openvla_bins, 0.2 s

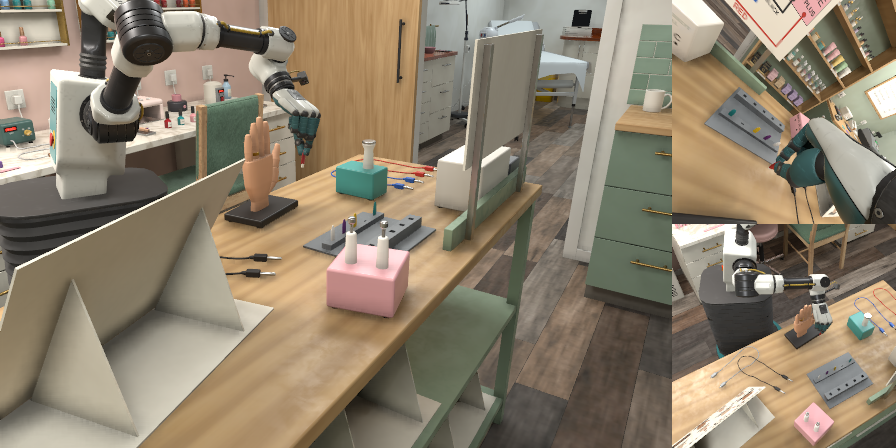R -72 -170 1280, -2 99 17, 77 12 -63, 0, tips 14 39 125, 17 51 126, 6 46 63, -10 42 56, -22 42 51. Base. Camera 503, 1 -93 -38

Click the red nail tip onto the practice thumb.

128 126 131 127 128 128 0 128 128 128 128 128 128 128 128 128 128 129 127 128 128 128 141 166 132
